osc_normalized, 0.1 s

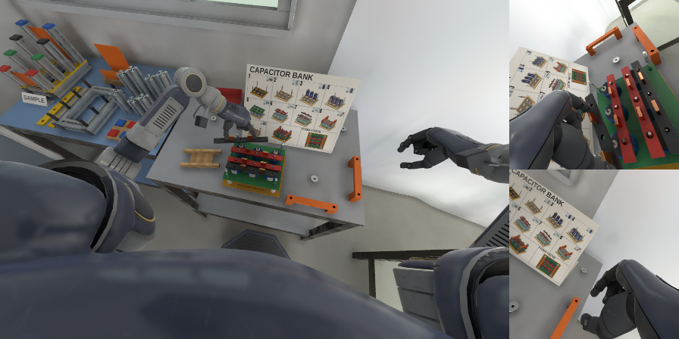R 402 -322 279, 13 16 -98, 98 9 15, 16, tips 14 25 124, 15 69 125, 7 43 74, -10 40 66, -22 40 59. L 463 144 165, 0 0 -100, -25 97 0, 58, tips 15 2 125, 15 -97 126, 6 -45 63, -10 -42 56, -22 -41 51. Base. Head 12 63. Camera 95 13 661, 44 9 -89, 21 -98 0

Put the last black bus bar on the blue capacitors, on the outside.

[0.000, 0.000, 0.000, 0.000, 0.000, 0.000, 0.67, 0.000, 0.000, 0.000, 0.000, 0.000, 0.000, 0.000, 0.000, 0.000, 0.000, 0.000, 0.000, 0.000, 0.000, 0.000, 0.003, -0.104, -0.028, -0.006, -0.001, -0.104, 0.11, 0.000, 0.000, 0.000, 0.000, 0.000, 0.000, 0.000, 0.000, 0.000, 0.000, 0.000, 0.000, 0.000, 0.000, 0.000, 0.000, 0.000, 0.000, 0.000, 0.000]
